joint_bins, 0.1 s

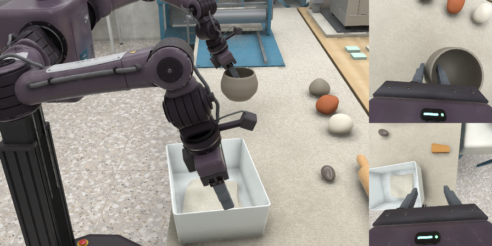R joints 121 75 -112 79 -81 15 -91, 525 -489 216, 29 17 -94, 13 -98 -14, 68. L joints 98 55 -103 104 -67 -21 -29, 579 265 129, 47 7 -88, 25 -97 5, 30. Torso joints 758. Camera 516 -1153 721, -8 88 -48, 100 7 -5

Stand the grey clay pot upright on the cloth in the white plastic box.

130 127 129 127 125 128 127 158 139 122 121 131 128 134 133 1 123
